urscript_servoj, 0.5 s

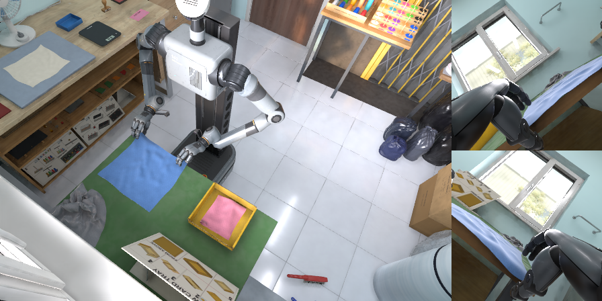R joints -27 51 -42 110 -107 -44 136, 370 -161 14, 73 10 -67, 66 11 74, 58, tips 17 -1 124, 26 73 125, 6 74 125, -13 41 67. L joints -27 45 -44 110 -107 -44 131, 367 130 15, 74 -9 -67, -66 8 -75, 60, tips 17 3 124, 26 -73 125, 6 -73 125, -13 -40 67. Torso joints 657. Base. Camera 894 627 1274, -48 -24 -84, -55 83 8
servoj([-0.4746, 0.8904, -0.7249, 1.9240, -1.8600, -0.7619, 2.3767]) # right
rq_move(100) # right
set_thumb([0.017, -0.001, 0.124]) # right
set_index([0.026, 0.073, 0.125]) # right
set_middle([0.006, 0.074, 0.125]) # right
set_ring([-0.013, 0.041, 0.067]) # right
servoj([-0.4700, 0.7849, -0.7670, 1.9134, -1.8644, -0.7766, 2.2854]) # left
rq_move(97) # left
set_thumb([0.017, 0.003, 0.124]) # left
set_index([0.026, -0.073, 0.125]) # left
set_middle([0.006, -0.073, 0.125]) # left
set_ring([-0.013, -0.040, 0.067]) # left
set_torso([0.657])
set_base([0.000, 0.000, 0.0000])

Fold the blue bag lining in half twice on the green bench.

servoj([-0.4911, 0.9040, -0.7296, 1.9348, -1.8684, -0.7767, 2.3837]) # right
rq_move(148) # right
set_thumb([0.017, 0.002, 0.124]) # right
set_index([0.025, 0.060, 0.125]) # right
set_middle([0.006, 0.060, 0.125]) # right
set_ring([-0.013, 0.040, 0.067]) # right
servoj([-0.4866, 0.8001, -0.7729, 1.9228, -1.8756, -0.7929, 2.2952]) # left
rq_move(141) # left
set_thumb([0.017, 0.000, 0.124]) # left
set_index([0.025, -0.059, 0.125]) # left
set_middle([0.006, -0.061, 0.125]) # left
set_ring([-0.013, -0.039, 0.067]) # left
set_base([0.000, 0.000, 0.0005])
